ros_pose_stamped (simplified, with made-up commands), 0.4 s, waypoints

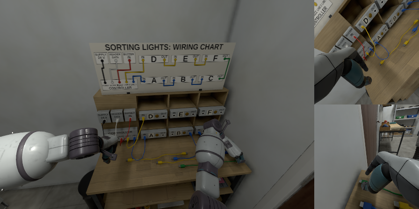R 639 -515 49, 7 -58 -81, -99 -12 0, 16, tips 22 33 153, 23 84 155, 8 55 93. L 543 237 184, 3 18 -98, -99 14 0, 11, tips 22 -36 153, 24 -80 155, 9 -55 93. Base. Head 0 29. Camera 156 0 695, 88 0 -48, 0 -100 0
right_pose: {position: {x: 0.6388, y: -0.5154, z: 0.0494}, orientation: {x: 0.712, y: -0.630, z: 0.231, w: 0.205}}
right_gripper: {position: 0.0163}
right_thumb: {thumb_x: 0.0216, thumb_y: 0.0325, thumb_z: 0.1534}
right_index: {index_x: 0.0232, index_y: 0.0837, index_z: 0.1551}
right_middle: {middle_x: 0.0082, middle_y: 0.0548, middle_z: 0.0931}
left_pose: {position: {x: 0.5426, y: 0.2366, z: 0.1839}, orientation: {x: -0.653, y: 0.752, z: 0.058, w: 0.069}}
left_gripper: {position: 0.0106}
left_thumb: {thumb_x: 0.0216, thumb_y: -0.0360, thumb_z: 0.1533}
left_index: {index_x: 0.0235, index_y: -0.0796, index_z: 0.1547}
left_middle: {middle_x: 0.0086, middle_y: -0.0546, middle_z: 0.0927}
base: {forward: 0.0000, left: 0.0000, turn_left: 0.000}
head: {pan: -0.001, tilt: 0.501}

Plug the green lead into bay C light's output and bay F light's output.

right_pose: {position: {x: 0.6384, y: -0.5232, z: 0.0319}, orientation: {x: 0.700, y: -0.643, z: 0.229, w: 0.210}}
right_thumb: {thumb_x: 0.0217, thumb_y: 0.0323, thumb_z: 0.1537}
right_index: {index_x: 0.0231, index_y: 0.0835, index_z: 0.1551}
right_middle: {middle_x: 0.0082, middle_y: 0.0547, middle_z: 0.0929}
left_pose: {position: {x: 0.5425, y: 0.2369, z: 0.1839}, orientation: {x: -0.653, y: 0.752, z: 0.058, w: 0.069}}
left_thumb: {thumb_x: 0.0216, thumb_y: -0.0356, thumb_z: 0.1533}
left_index: {index_x: 0.0234, index_y: -0.0795, index_z: 0.1547}
left_middle: {middle_x: 0.0086, middle_y: -0.0546, middle_z: 0.0929}
